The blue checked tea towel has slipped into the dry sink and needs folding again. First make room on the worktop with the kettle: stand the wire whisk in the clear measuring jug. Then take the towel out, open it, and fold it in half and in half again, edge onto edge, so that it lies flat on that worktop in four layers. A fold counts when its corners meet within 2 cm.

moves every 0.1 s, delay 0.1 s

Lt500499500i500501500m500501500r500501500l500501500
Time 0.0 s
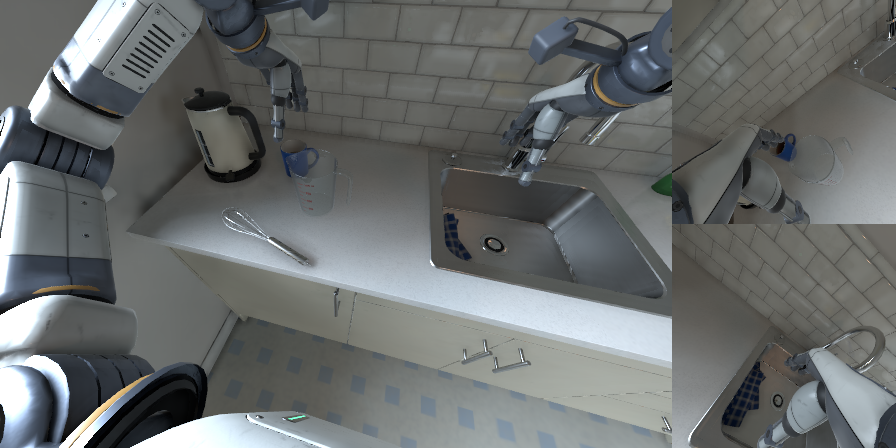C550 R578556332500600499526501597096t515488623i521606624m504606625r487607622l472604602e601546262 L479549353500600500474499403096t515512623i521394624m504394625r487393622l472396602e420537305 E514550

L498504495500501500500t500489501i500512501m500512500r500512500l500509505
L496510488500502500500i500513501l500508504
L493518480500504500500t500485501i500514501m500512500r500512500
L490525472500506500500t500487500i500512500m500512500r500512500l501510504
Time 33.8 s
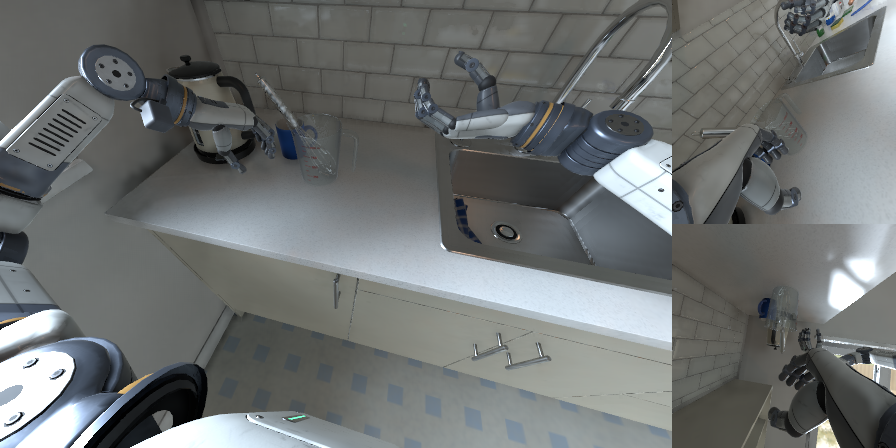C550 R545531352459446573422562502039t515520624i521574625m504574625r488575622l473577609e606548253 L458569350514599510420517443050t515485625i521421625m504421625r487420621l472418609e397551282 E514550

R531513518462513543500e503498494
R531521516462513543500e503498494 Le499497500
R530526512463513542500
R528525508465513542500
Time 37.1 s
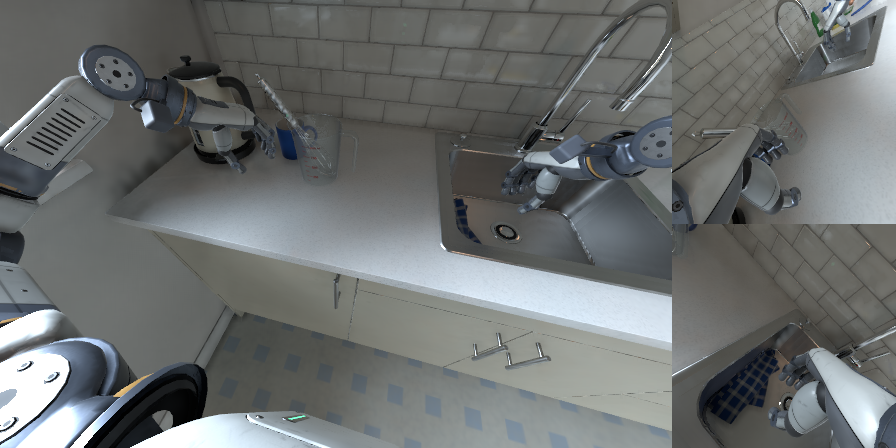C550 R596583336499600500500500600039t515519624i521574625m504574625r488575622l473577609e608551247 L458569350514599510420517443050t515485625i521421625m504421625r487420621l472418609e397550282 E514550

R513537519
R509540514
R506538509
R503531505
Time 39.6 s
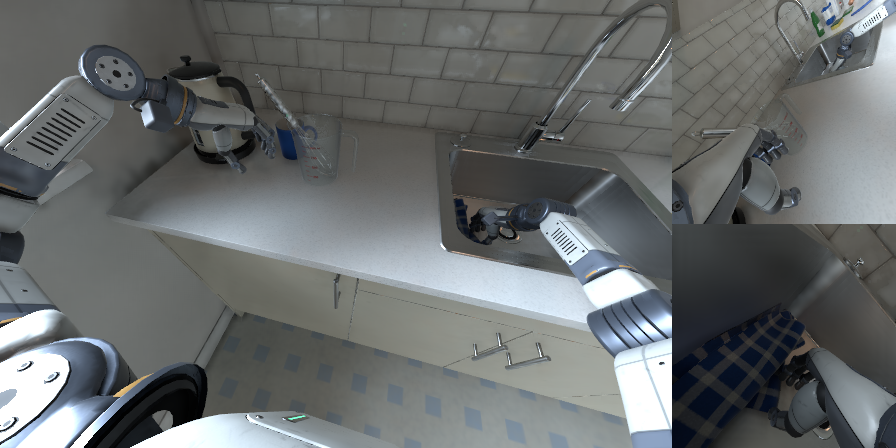C550 R609636350505600495498505600039t515519624i521574625m504574625r488575622l473577609e592571266 L458569350514599510420517443050t515485625i521421625m504421625r487420621l472418609e397550282 E514550

R500505500
R500506500
R500507500
R500500500
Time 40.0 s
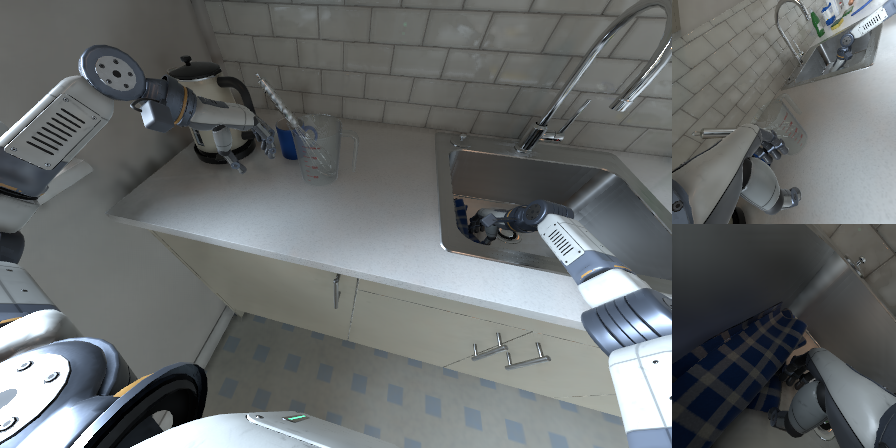C550 R609637351505600496498504600039t515519624i521573625m504574625r488575622l473577609e591572267 L458569350514599510420517443050t515485625i521421625m504421625r487420621l472418609e397550282 E514550

hold
hold
R500501499i500502500
hold
hold
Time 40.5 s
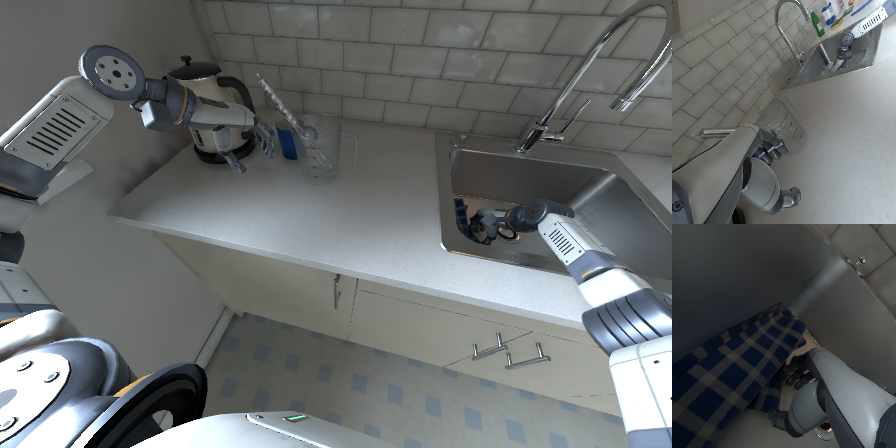C550 R609637350505600495499505600039t515519624i521574625m504574625r488575622l473577609e591572267 L458569350514599510420517443050t515485625i521421625m504421625r487420621l472418609e397550282 E514550

R499498500501499500500
R498496499502497500500i500502501
R497498499505495501500
R497501499508494502500i500499500
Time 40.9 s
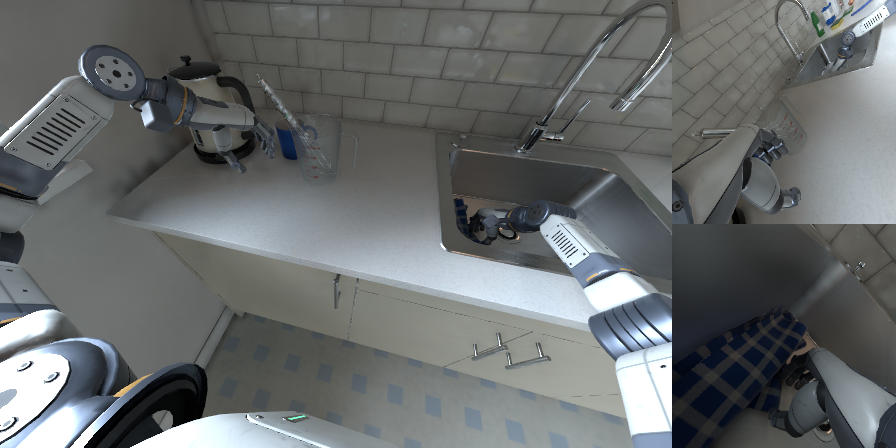C550 R608636350505600499494501600040t515519624i521576626m504574625r488575622l473577609e593572264 L458569350514599510420517443050t515485625i521421625m504421625r487420621l472418609e397550282 E514550

R498503499508494502500
R499502499506495502500
R499501499503497501500
hold
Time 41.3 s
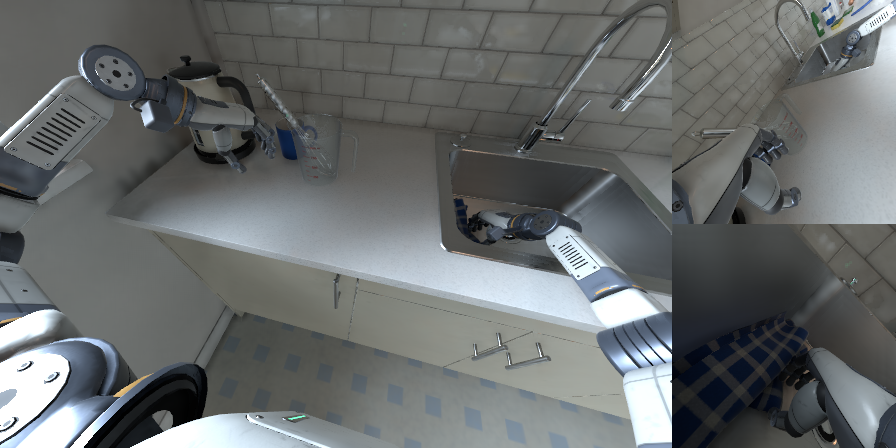C550 R608637350503600508487492599040t515519624i521574625m504574625r488575622l473577609e594575260 L458569350514599510420517443050t515485625i521421625m504421625r487420621l472418609e397550282 E514550

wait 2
R500501500
R500502500
R500503500
R500504500
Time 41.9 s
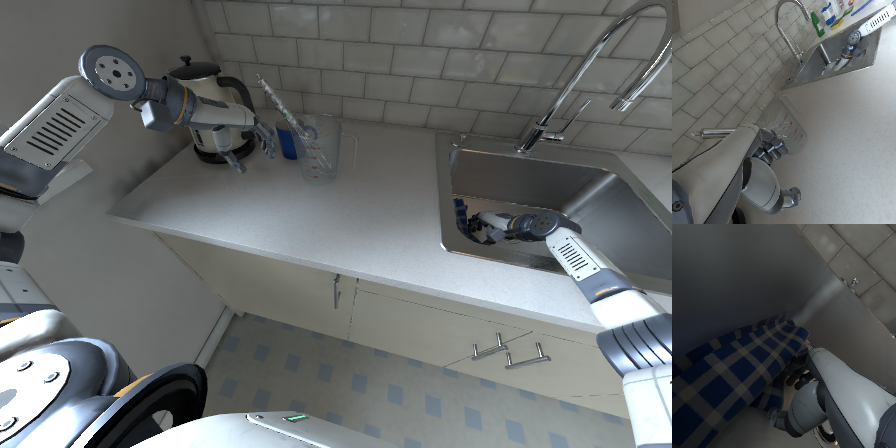C550 R608638350503600508487492599039t515520624i521574625m504574625r488575622l473577609e594575260 L458569350514599510420517443050t515485625i521421625m504421625r487420621l472418609e397550282 E514550

R500504500
R500504500i500499500m500499500r500498500l500499500
R499504500t500504500i500495500m500495500r500495500l500495500
Rr500495500
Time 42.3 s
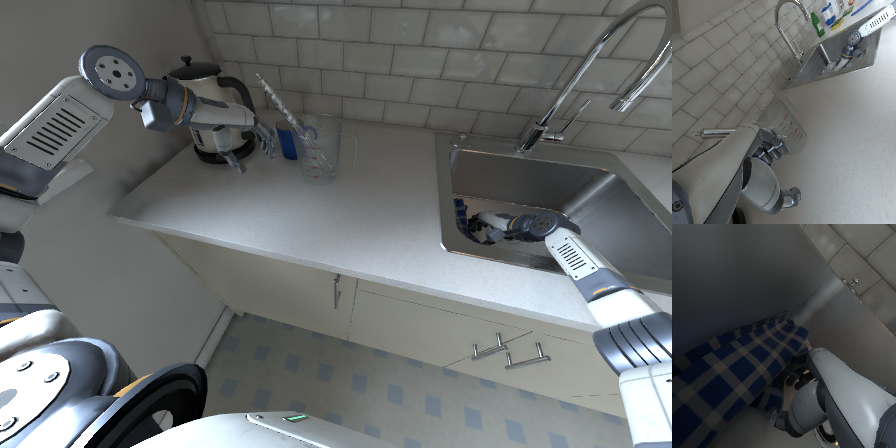C550 R608638350503600509487492599039t515520624i521574625m504574625r488574622l473577609e594575261 L458569350514599510420517443050t515485625i521421625m504421625r487420621l472418609e397550282 E514550

Rm500495500r500495500l500495500
R500505499t500503501i500495500m500495500r500495500l500495500
Ri500495500m500495500r500495500l500495500
Rt500503500i500495500m500495500r500495500l500495500
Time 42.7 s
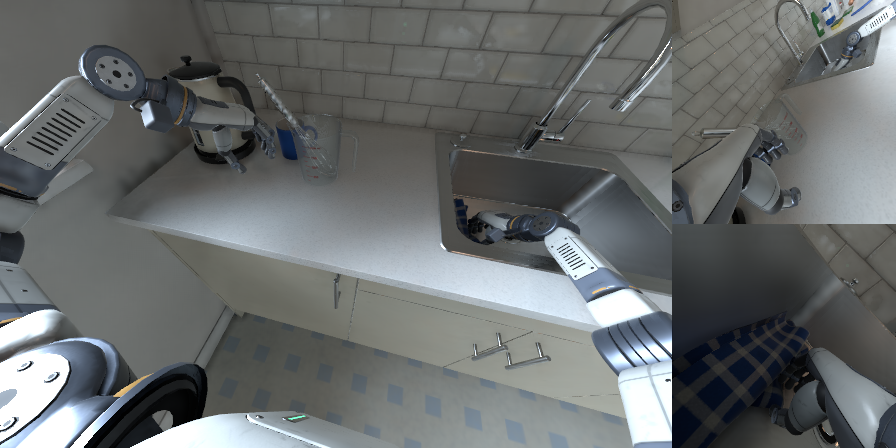C550 R608638351503600509487491599030t515523624i521570626m504567625r488567622l472570609e594575261 L458569350514599510420517443050t515485625i521421625m504421625r487420621l472418609e397550282 E514550

Rt500505500i500494500m500495500r500495500l500495500
R500505499t500505500i500494500m500495500r500495500l500495500
Rt500505500i500493499m500495500r500495500l500495500
Rt500505500i500492499m500495500r500495500l500495500
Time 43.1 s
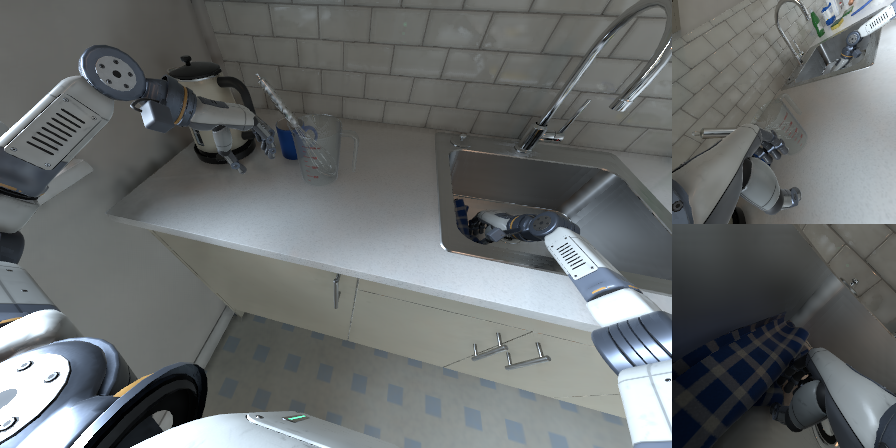C550 R608638351503600509487491599022t515527625i521566626m504561625r488561622l472564609e594575261 L458569350514599510420517443050t515485625i521421625m504421625r487420621l472418609e397550282 E514550

Rt500506500i500492499m500495500r500495500l500495500
Rt500506500m500495500r500494500l500494500
Rt500506500i500498500m500495500r500494500l500494500
Rt501507500m500495500r500494500l500494500
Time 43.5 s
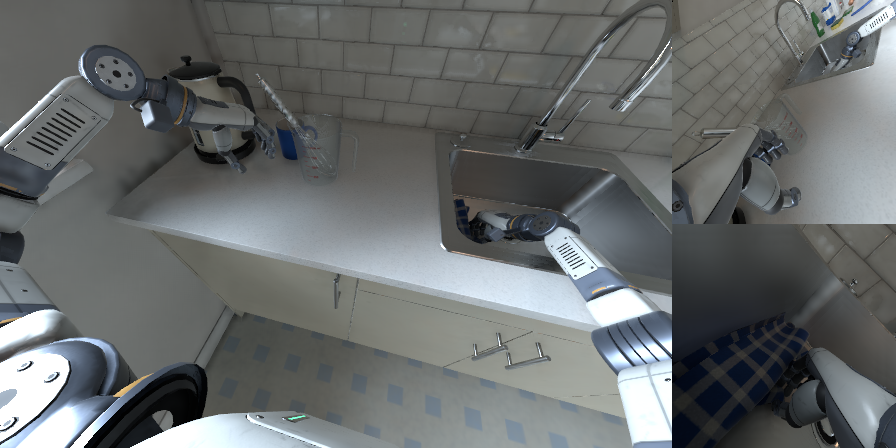C550 R608638351503600509487491599012t514531625i521561626m504555625r488555622l472557609e593575261 L458569350514599510420517443050t515485625i521421625m504421625r487420621l472418609e397550282 E514550

Rt501507499m500495500r500494500l501494500
R500505498t501508499i500499499m500495500r500495500l501495500
Rt501505499i500496499m500499500r500499500l501498500
Rt502521493i499487496m500495497
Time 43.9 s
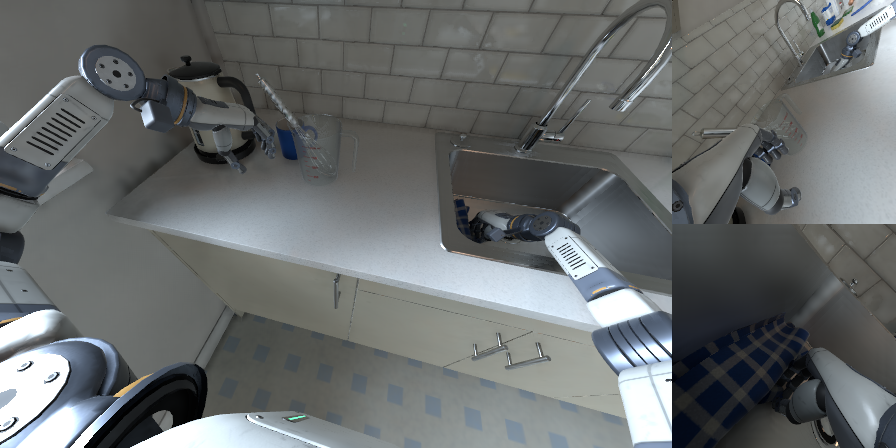C550 R608638351503600509487491599008t514534625i521563626m504551627r487548622l473550610e594575261 L458569350514599510420517443050t515485625i521421625m504421625r487420621l472418609e397550282 E514550

Rt505536483i499478492m501490494
Rt507544475i499474489m501488493
Rt505534479i499478490
Rr500499500
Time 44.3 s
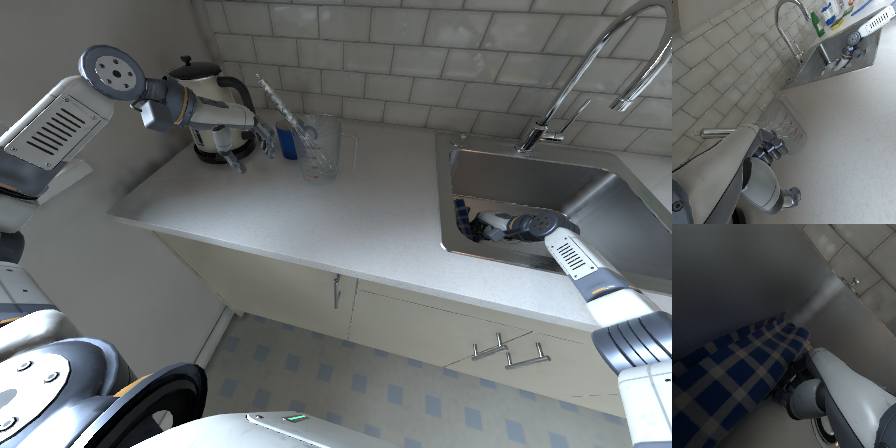C550 R608638350503600509487492599000t515547622i521558625m504544622r487549622l473550610e593575261 L458569350514599510420517443050t515485625i521421625m504421625r487420621l472418609e397550282 E514550

Rt506532480i500477490
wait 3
R502493499
R503486497
R503480497
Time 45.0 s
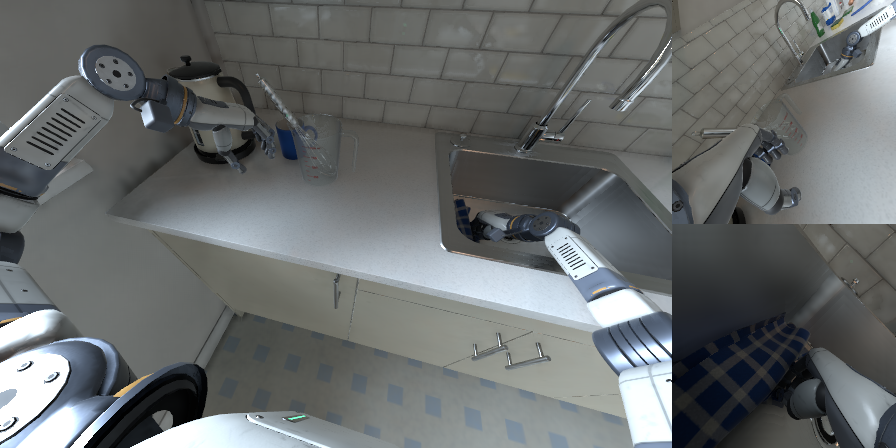C550 R608636350503600508487492599000t514547622i518559625m504545622r488548622l473550610e595574260 L458569350514599510420517443050t515485625i521421625m504421625r487420621l472418609e397550281 E514550

R504478497
R504478498
R503481499
R502488499
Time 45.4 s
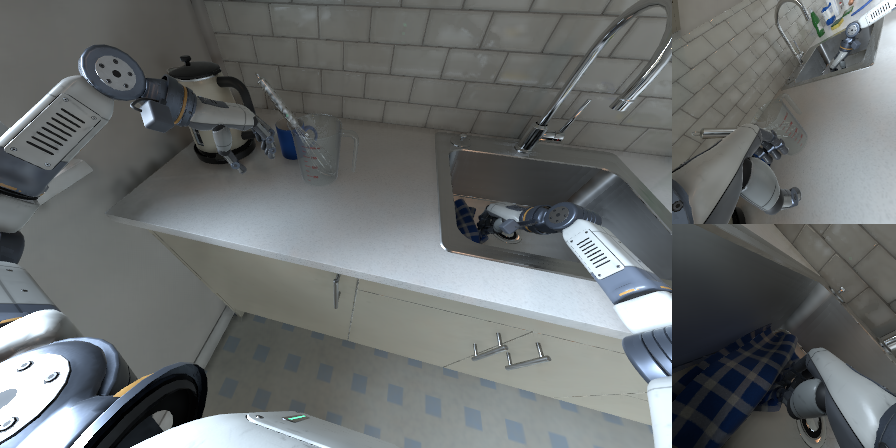C550 R609628349503600508487492599000t515547621i518559625m504545622r488548622l473550610e598571258 L458569350514599510420517443050t515485625i521421625m504421625r487420621l472418609e397550282 E514550

hold
hold
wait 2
L500499500
R500497500e500496500 L500496500e500496500
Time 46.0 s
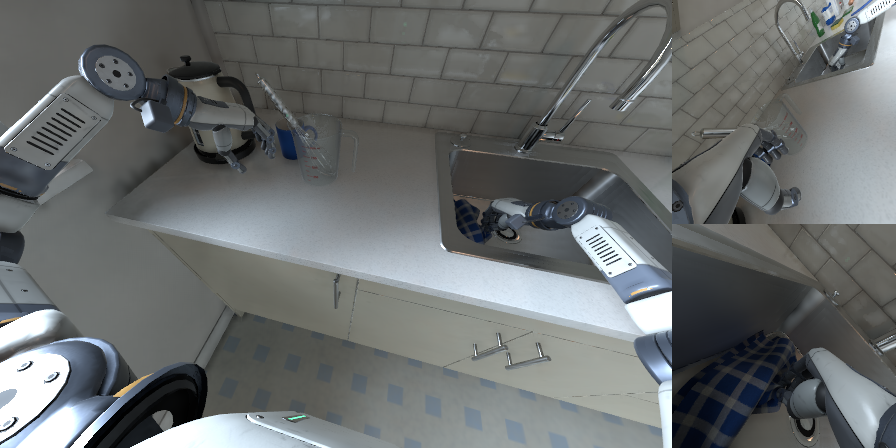C550 R610625349503600508487492599000t515547621i518559625m504545622r488548622l473550610e599570257 L458569350514599510420517443050t515485625i521421625m504421625r487420621l472418609e397550282 E514550

R500492500e500491500 L500492500e500492500
R500487500e500486500 L500488500e500487500
R500483500e500482500 L500483500e500482500
R500478500e501479499 L500479500e500479500
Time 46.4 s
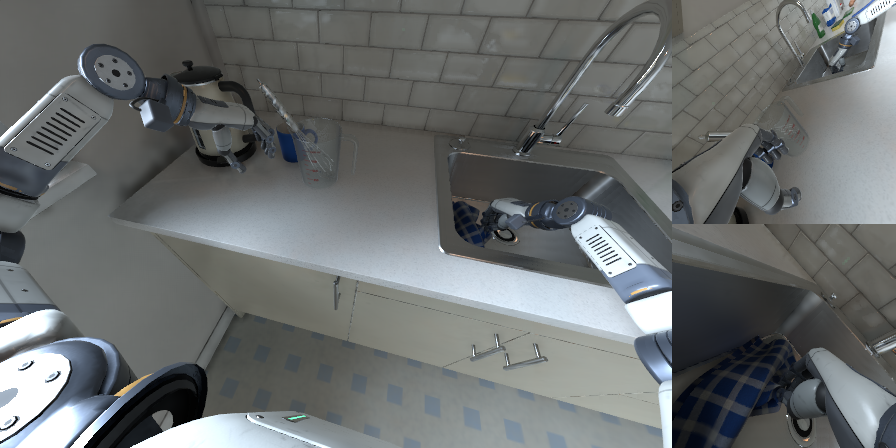C550 R610625349503600508487492599000t515547621i518559625m504545622r488548622l473550610e599570257 L458569350514599510420517443050t515485625i521421625m504421625r487420621l472418609e397550282 E514550

R500474500e502478499 L500475500e501479501
R500476500e501479499 L500476500e501481502
R500480500e500481500 L500480500e500482501
R500481500e500481500 L500481500e500481500
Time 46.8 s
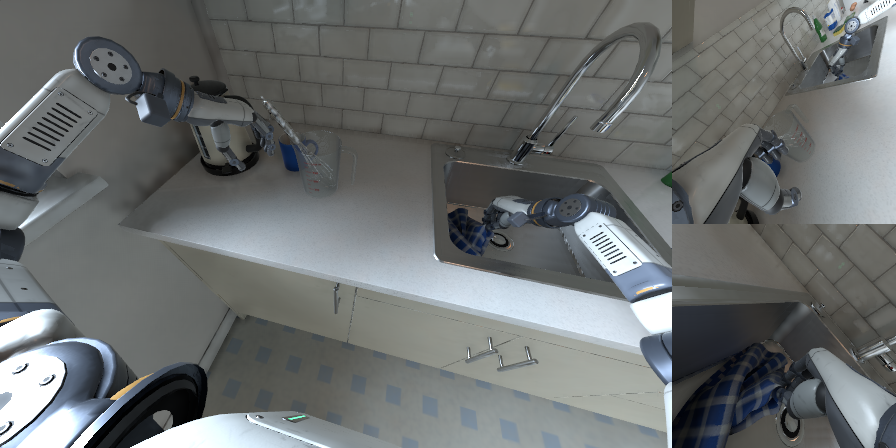C550 R610623349503600508487492599000t515547621i518559625m504545622r488548622l473550610e599568257 L458567350514599510420517443050t515485625i521421625m504421625r487420621l472418609e397549282 E514550

R500482500e500482500 L500482500e500481499
R500483500e500482500 L500483500e500482500
R500483500e500483500 L500483500e500483500
R500482500e500483499 L500482500e500483500
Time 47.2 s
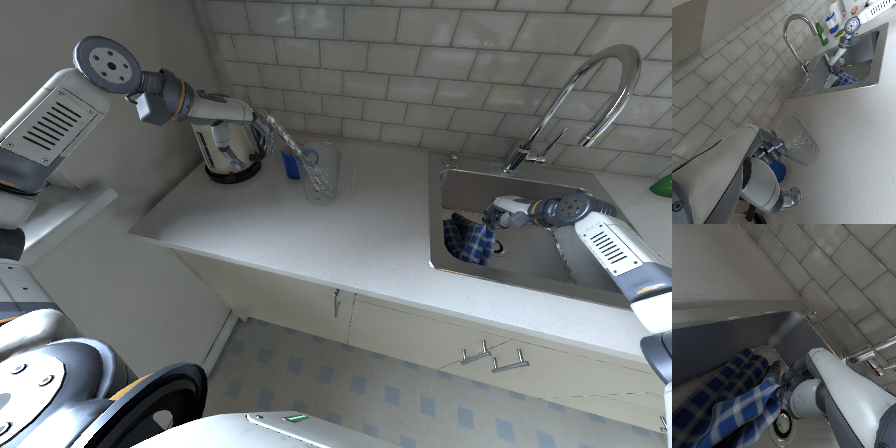C550 R610623349503600508487492599000t515547621i518559625m504545622r488548622l473550610e599569257 L458567350514599510420517443050t515485625i521421625m504421625r487420621l472418609e397549282 E514550

R499483500e500483500 L500483500e500483500
R500483500e500483500 L500483500e500483500
R500484500e499483500 L500484500e500483499
R500482500e499481500 L500482500e500481499
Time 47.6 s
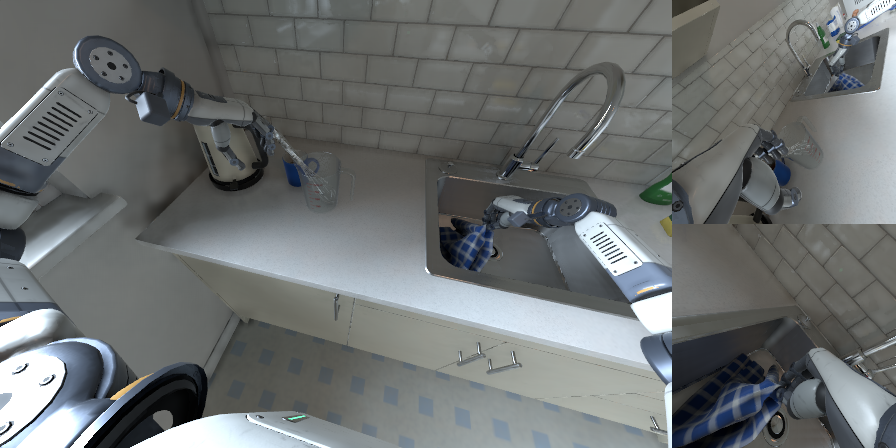C550 R610623349503600508487492599000t515547621i518559625m504545622r488548622l473550610e599568257 L458567350514599510420517443050t515485625i521421625m504421625r487420621l472418609e397549282 E514550

R499479500e500479500 L500480500e500479500
R500478500e500479500 L500478500e500479500
R500478500e500479500 L500478500e500478500
R500479500e500479500 L500480500e500479500
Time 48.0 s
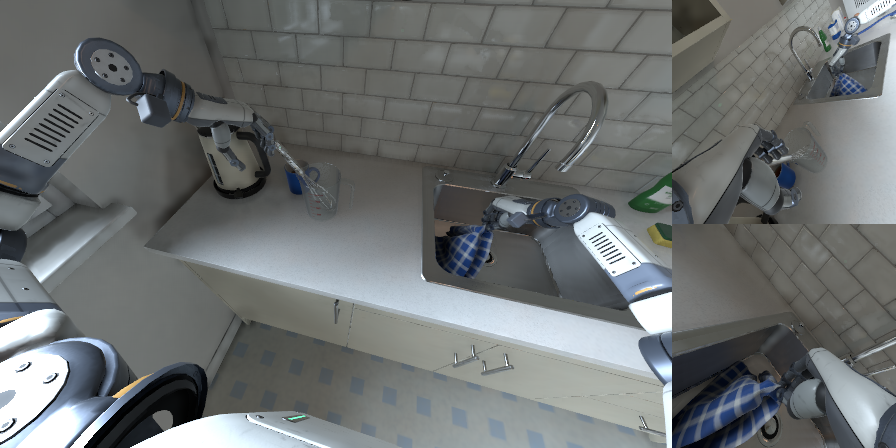C550 R610624349503600508487492599000t515547621i518559625m504545622r488548622l473550610e599569257 L458567350514599510420517443050t515485625i521421625m504421625r487420621l472418609e397550282 E514550

R500480500e500479500 L499480500e500479499
R500479500e500479500 L500479500e500479500
R500479500e500480500 L500479500e500479500
R500479500e500480500 L500480500e500480500
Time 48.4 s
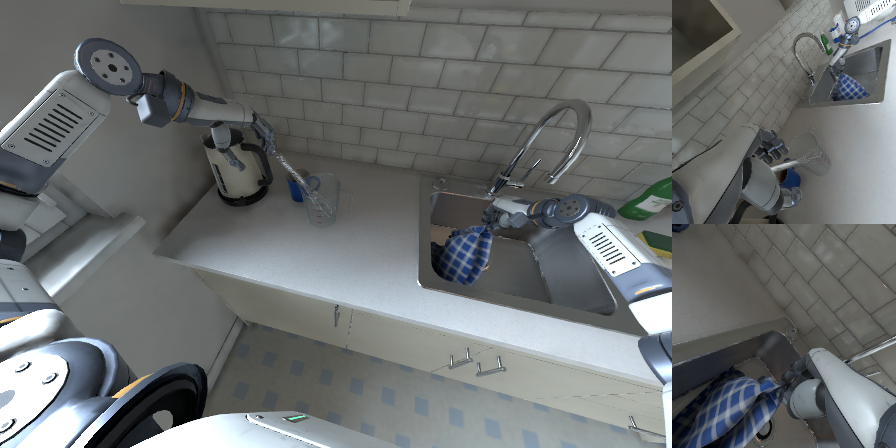C550 R610624349503600508487492599000t515547621i518559625m504545622r488548622l473550610e599568257 L458567350514599510420517443050t515485625i521421625m504421625r487420621l472418609e397549282 E514550

R500479500e500479500 L500480500e500480500
R500480500e500479500 L500480499e500479500
R500481500e500480500 L500481500e499479499
R500485500e499483500 L500486500e499481498
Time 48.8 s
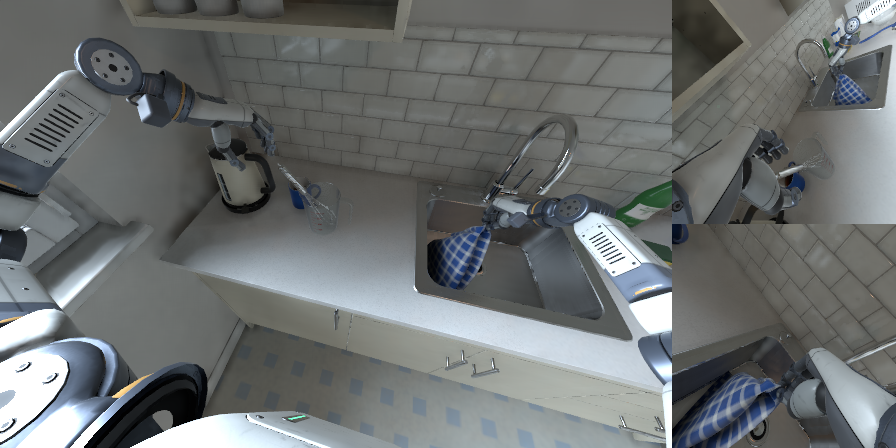C550 R610624349503600508487492599000t515547621i518559625m504545622r488548622l473550610e599568257 L458567350514599510420517443050t515485625i521421625m504421625r487420621l472418609e397549282 E514550

R500490500e499487500 L500490500e499486498
R500495500e499493500 L500495500e500493499
hold
hold
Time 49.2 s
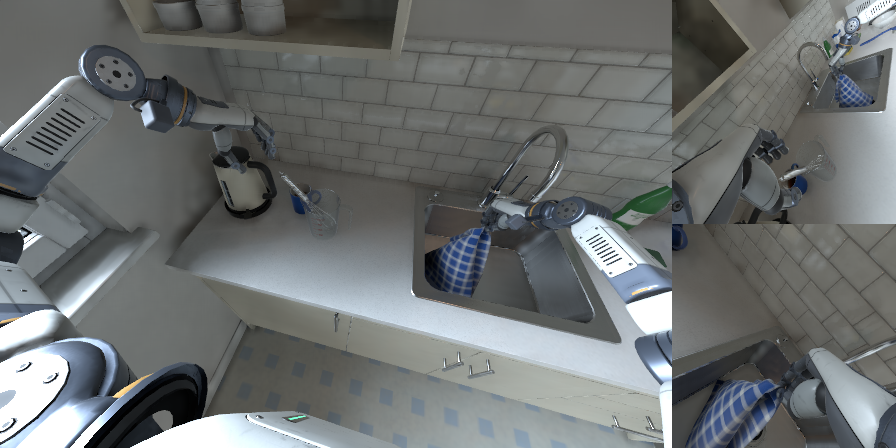C550 R610625349503600508487492599000t515547621i518559625m504545622r488548622l473550610e599570257 L458569350514599510420517443050t515485625i521421625m504421625r487420621l472418609e397550281 E514550

hold
R500497499501500500500
R498489496502500501500
R496480491503500502500
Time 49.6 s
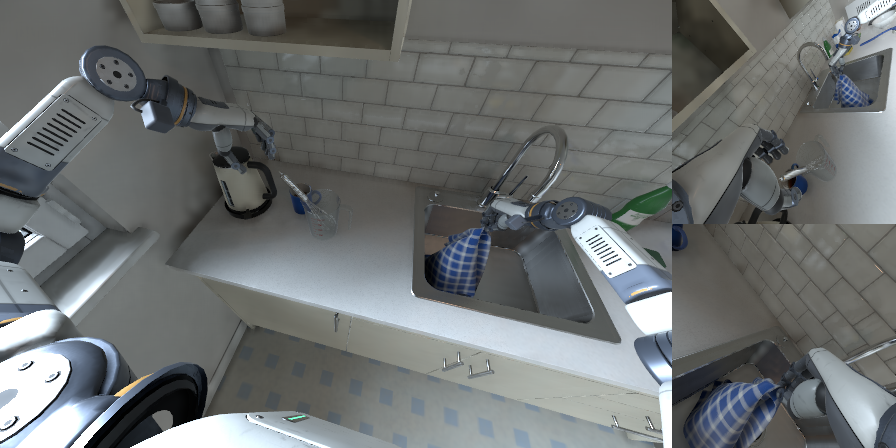C550 R610625348503600509487492599000t515547621i518559625m504545622r488548622l473550610e599570257 L458569350514599510420517443050t515485625i521421625m504421625r487420621l472418609e397550281 E514550

R492468486505501503500
R490459482507502503500
R489454481508501503500
R488453481508501504500
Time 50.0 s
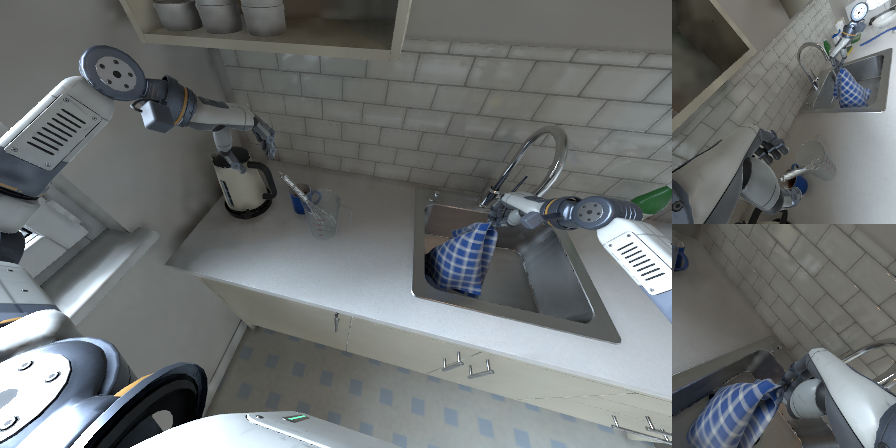C550 R606610342499598518489482598000t515547621i518559625m504545622r488548622l473550610e607565242 L458569350514599510420517443050t515485625i521421625m504421625r487420621l472418609e397550282 E514550

R487453482508501504500
R487452483508501504500
R487452485507501504500
R487453486507501504500
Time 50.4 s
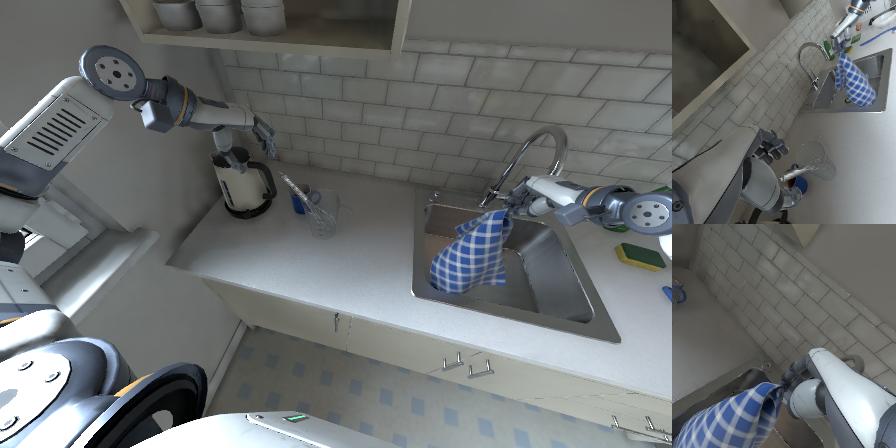C550 R601591336496596529491471595000t515547621i518559625m504545622r488548622l473550610e611559233 L458569350514599510420517443050t515485625i521421625m504421625r487420621l472418609e397550282 E514550

R486452487507501503500
R486453487507501503500
R485452488507501503500
R485452489507501503500e502487491
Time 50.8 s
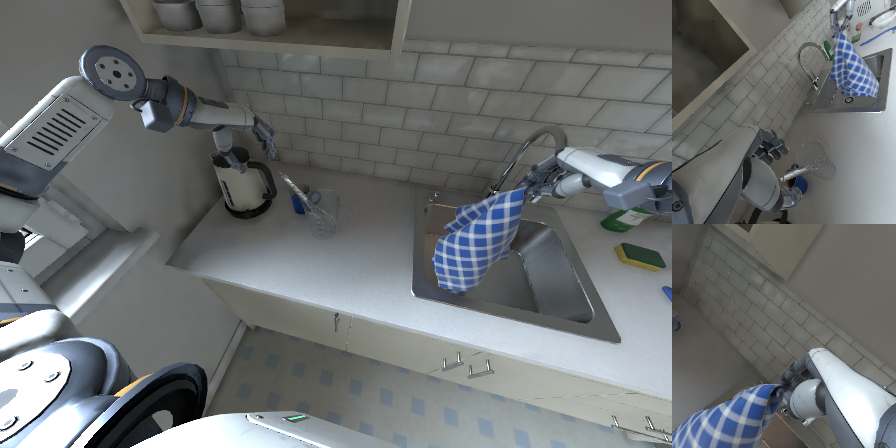C550 R595570330492592539495460592000t515547621i518559625m504545622r488548622l473550610e612553226 L458569350514599510420517443050t515485625i521421625m504421625r487420621l472418609e397550282 E514550

R485452489507501503500
R485452488506501503500
R482454489506501503500
R477455490507501503500
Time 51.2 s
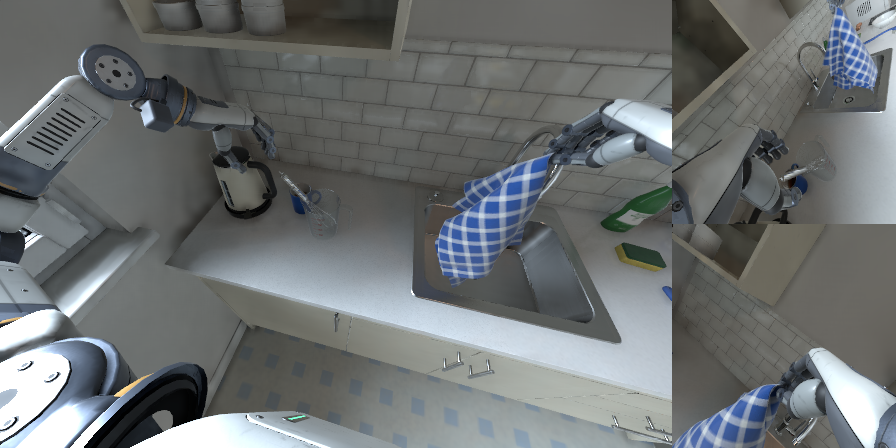C550 R588549326489587549498451587000t515547621i518559625m504545622r488548622l473550610e612549223 L458569350514599510420517443050t515485625i521421625m504421625r487420621l472418609e397550282 E514550

R473459491507501503500
R469462492507501503500
R463466493506501503500
R459471494506501502500
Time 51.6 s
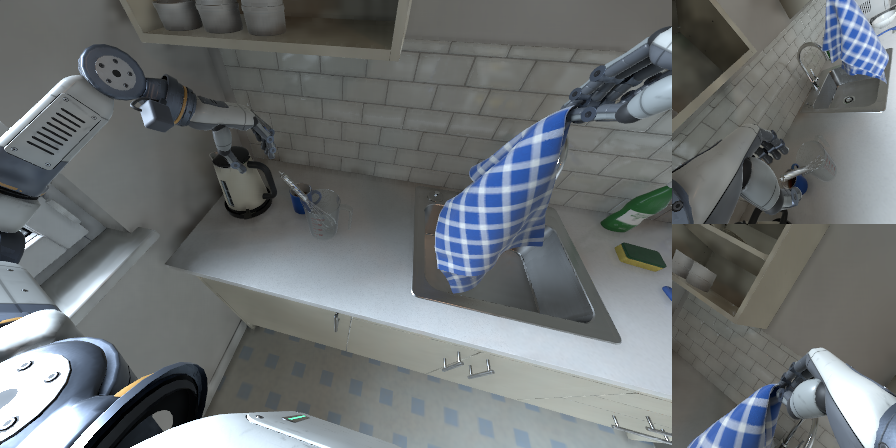C550 R576530322487581558502442581000t515547621i518559625m504545622r488548622l473550610e612547229 L458569350514599510420517443050t515485625i521421625m504421625r487420621l472418609e397550282 E514550

R456476496506501502500
R453481497505501502500
R450486498504501502500
R450489499504500502500
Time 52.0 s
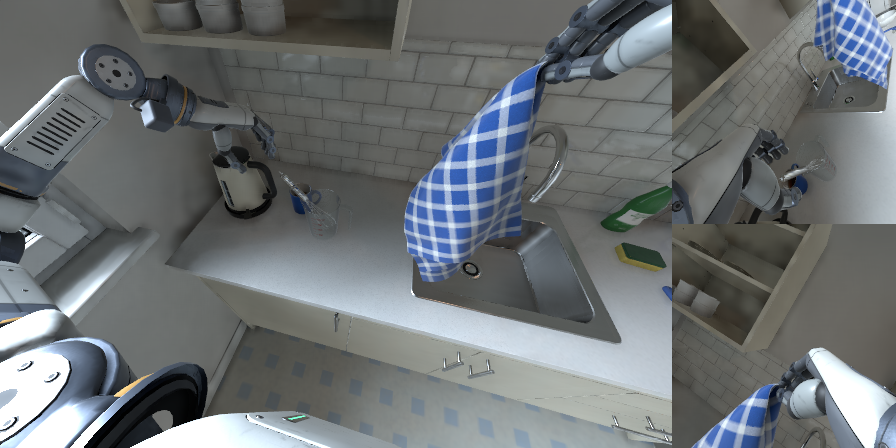C550 R554519320485575565506435576000t515547621i518559625m504545622r488548622l473550610e607540250 L458569350514599510420517443050t515485625i521421625m504421625r487420621l472418609e397550282 E514550

R451490499504500502500e477478537
R455491499504500502500
R464493499503500501500
R475496500502500501500
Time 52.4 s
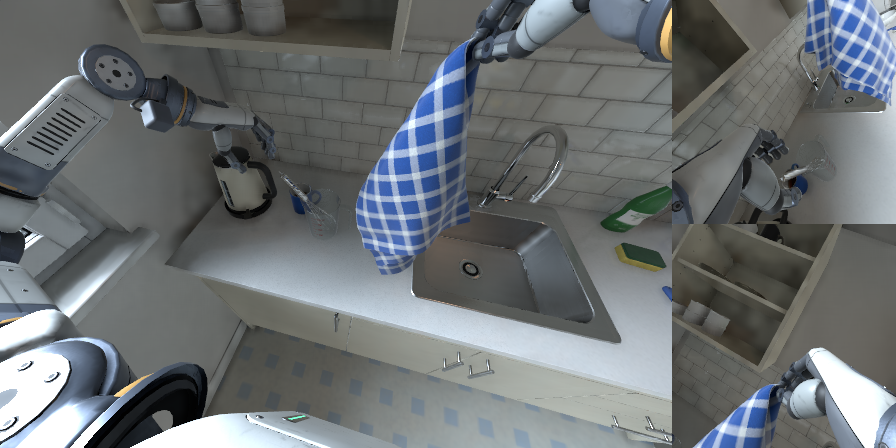C550 R533515320483570569507431572000t515547621i518559625m504545622r488548622l473550610e597532264 L458569350514599510420517443050t515485625i521421625m504421625r487420621l472418609e397550282 E514550

R487497500
hold
R501500500
hold
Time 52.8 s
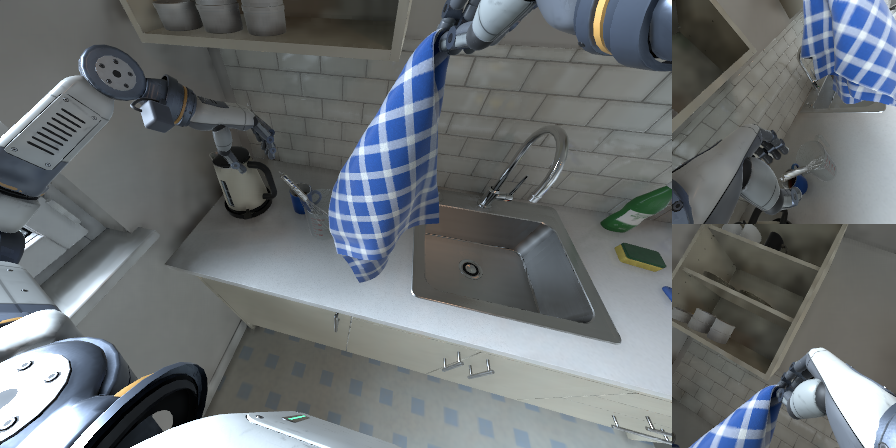C550 R528513320483569570508430571000t515547621i518559625m504545622r488548622l473550610e594530267 L458569350514599510420517443050t515485625i521421625m504421625r487420621l472418609e397550282 E514550

R500500500
hold
E497500
E480498
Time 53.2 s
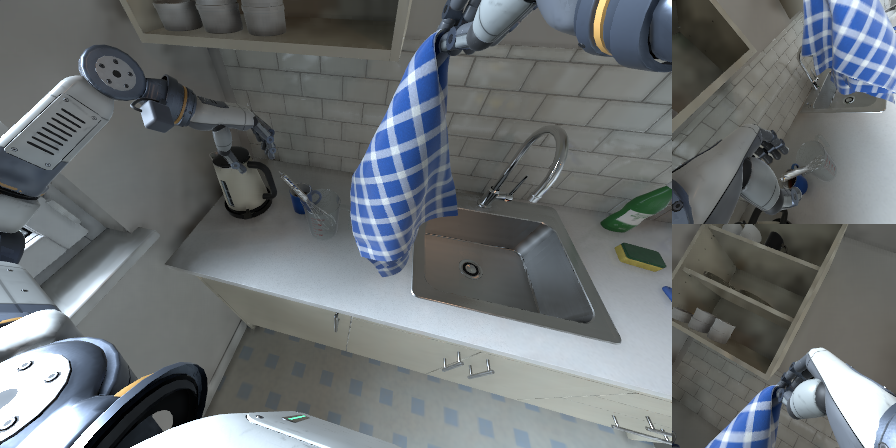C550 R528514320483569570508430571000t515547621i518559625m504545622r488548622l473550610e594530267 L458569350514599510420517443050t515485625i521421625m504421625r487420621l472418609e397550282 E514550

E455495
E436493
E437493
E458495
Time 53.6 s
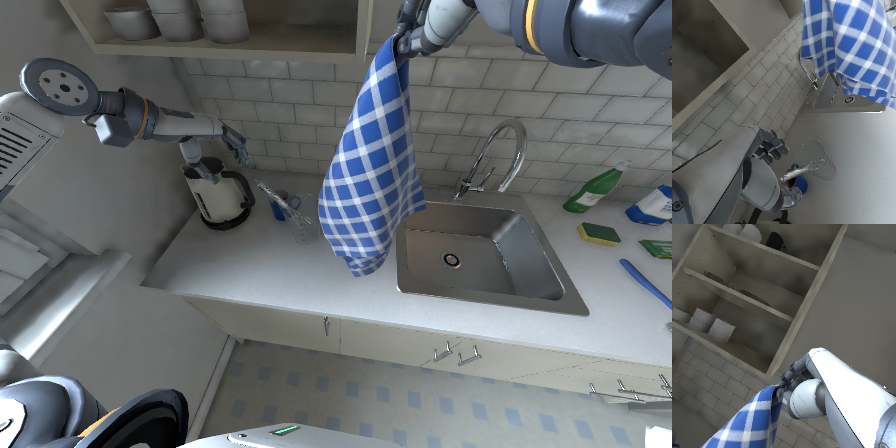C549 R514514324473569567497430572000t515547621i518559625m504545622r488548622l473550610e588531281 L440569342512599512429517432050t515485625i521421625m504421625r487420621l472418609e391550266 E506549

hold
hold
hold
hold
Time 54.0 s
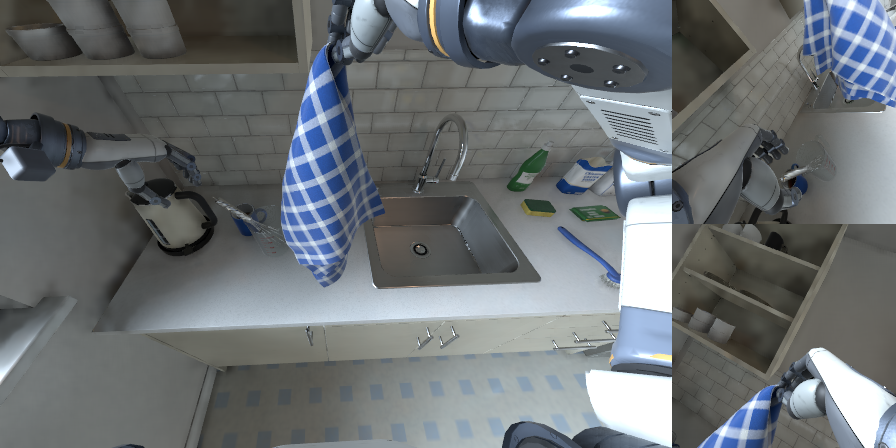C548 R501514325463569562487430570000t515547621i518559625m504545622r488548622l473550610e580531293 L425570333511599513440517422050t515485625i521421625m504421625r487420621l472418609e387551249 E497548

hold
hold
hold
hold
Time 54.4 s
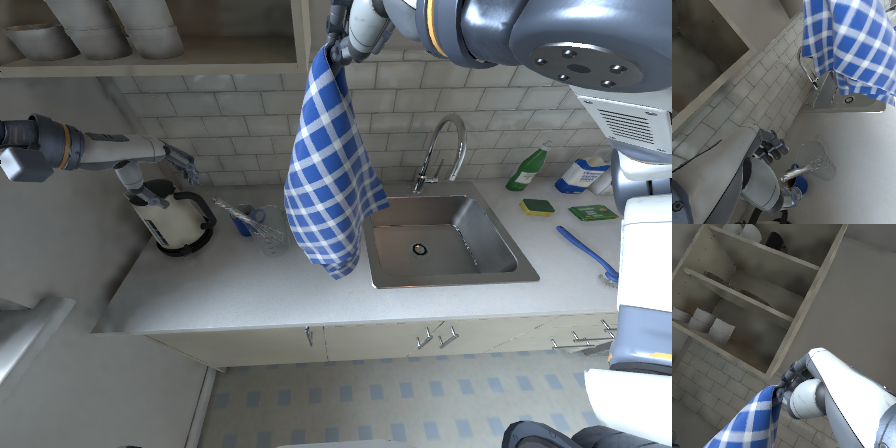C548 R501514325463569562487430570000t515547621i518559625m504545622r488548622l473550610e580531293 L425570332511599513440517422050t515485625i521421625m504421625r487420621l472418609e387551249 E497548

hold
hold
hold
hold
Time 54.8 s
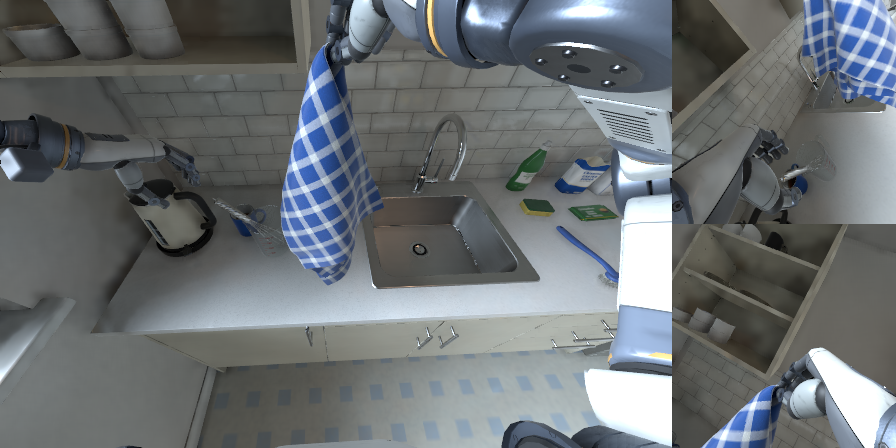C548 R501514325463569562487430570000t515547621i518559625m504545622r488548622l473550610e580531293 L425570332511599513440517422050t515485625i521421625m504421625r487420621l472418609e387551249 E497548

hold
hold
hold
hold
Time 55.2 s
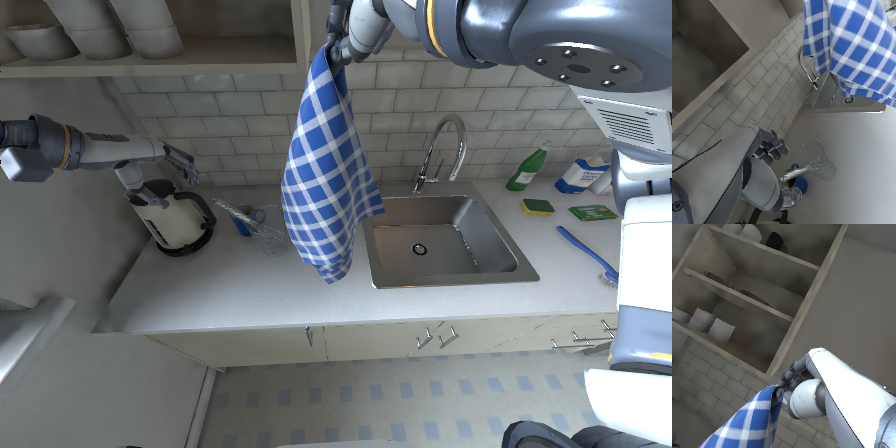C548 R501514325463569562487430570000t515547621i518559625m504545622r488548622l473550610e580531293 L425570332511599513440517422050t515485625i521421625m504421625r487420621l472418609e387551249 E497548

hold
hold
hold
hold
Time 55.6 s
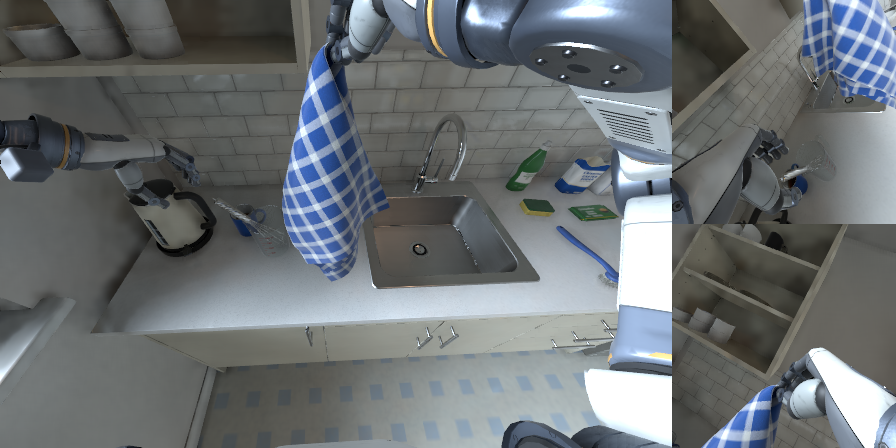C548 R501514325463569562487430570000t515547621i518559625m504545622r488548622l473550610e580531293 L425570332511599513440517422050t515485625i521421625m504421625r487420621l472418609e387551249 E497548

hold
hold
hold
hold
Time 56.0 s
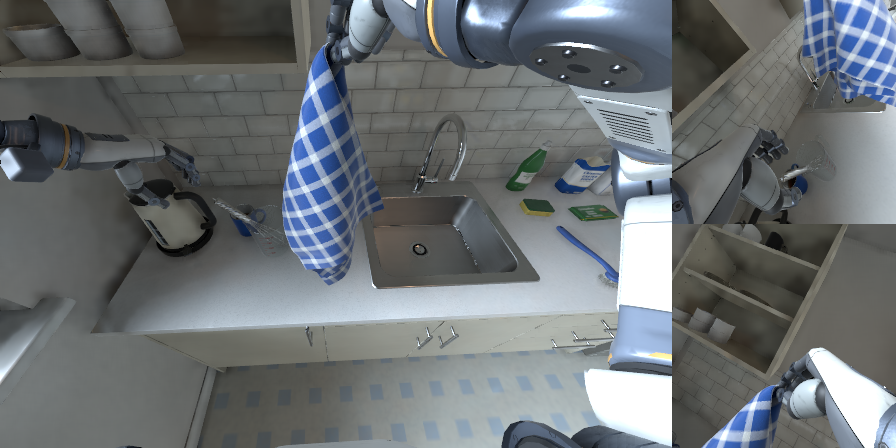C548 R501514325463569562487430570000t515547621i518559625m504545622r488548622l473550610e580531293 L425570332511599513440517422050t515485625i521421625m504421625r487420621l472418609e387551249 E497548

hold
hold
hold
hold
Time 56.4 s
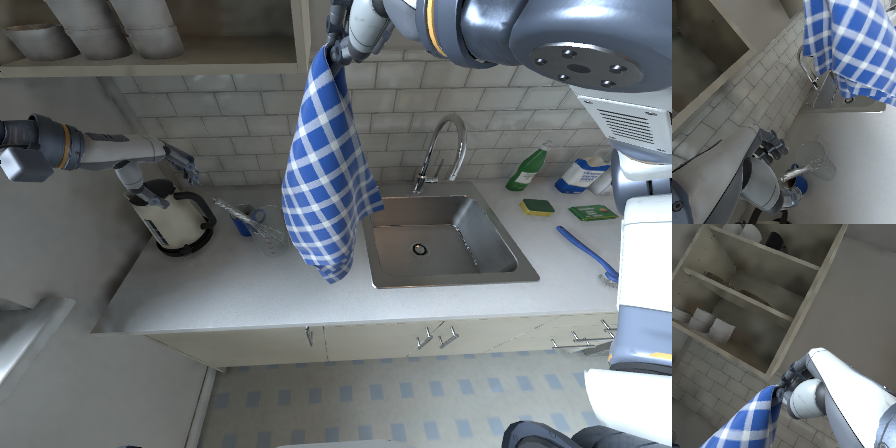C548 R501514325463569562487430570000t515547621i518559625m504545622r488548622l473550610e580531293 L425570332511599513440517422050t515485625i521421625m504421625r487420621l472418609e387551249 E497548

hold
hold
hold
hold
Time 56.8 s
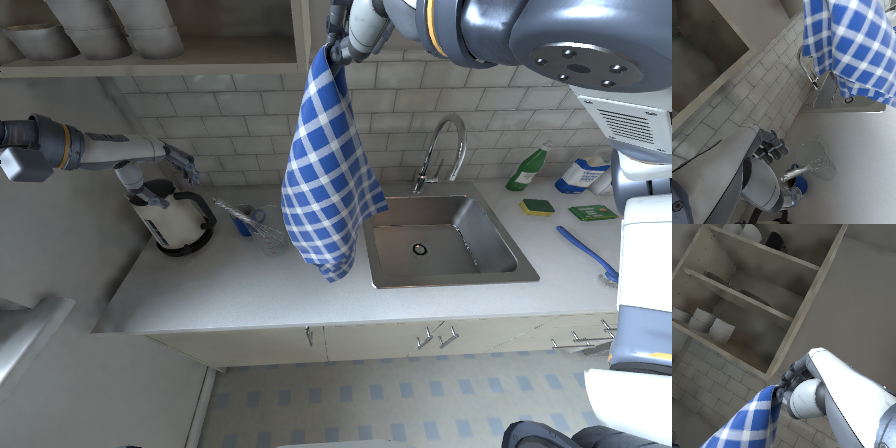C548 R501514325463569562487430570000t515547621i518559625m504545622r488548622l473550610e580531293 L425570332511599513440517422050t515485625i521421625m504421625r487420621l472418609e387551249 E497548

hold
hold
hold
hold
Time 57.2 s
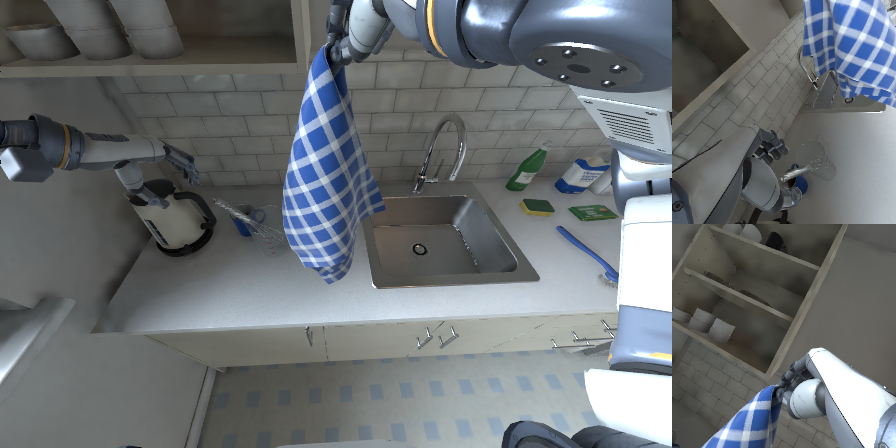C548 R501514325463569562487430570000t515547621i518559625m504545622r488548622l473550610e580531293 L425570332511599513440517422050t515485625i521421625m504421625r487420621l472418609e387551249 E497548

hold
hold
hold
hold
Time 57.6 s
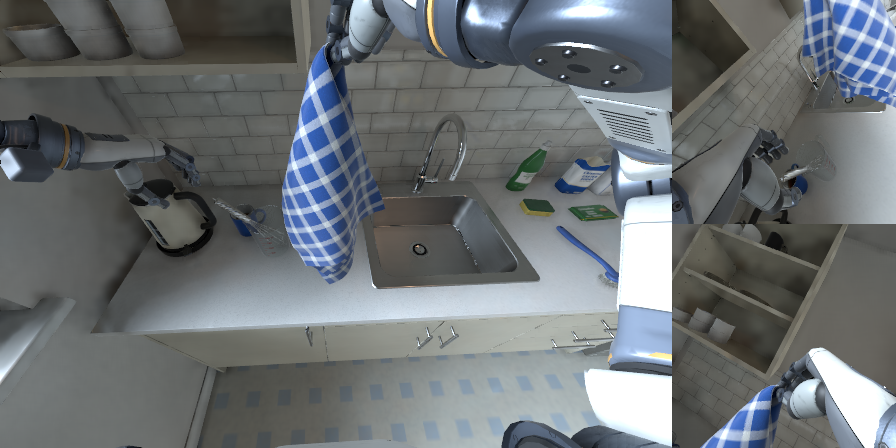C548 R501514325463569562487430570000t515547621i518559625m504545622r488548622l473550610e580531293 L425570332511599513440517422050t515485625i521421625m504421625r487420621l472418609e387551249 E497548

hold
hold
hold
hold
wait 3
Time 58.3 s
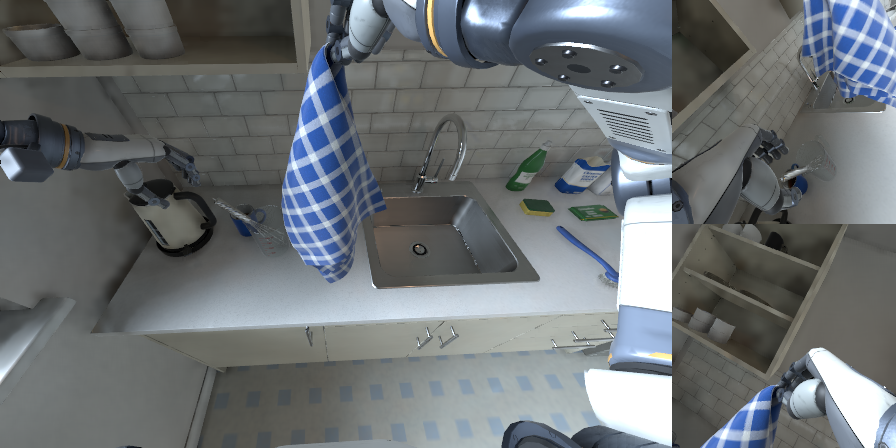C548 R501514325463569562487430570000t515547621i518559625m504545622r488548622l473550610e580531293 L425570332511599513440517422050t515485625i521421625m504421625r487420621l472418609e387551249 E497548

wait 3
L502501500
L504503501500500499500
L506506502499499498500
L508508502499499497500
L510509502499499496500e502508504
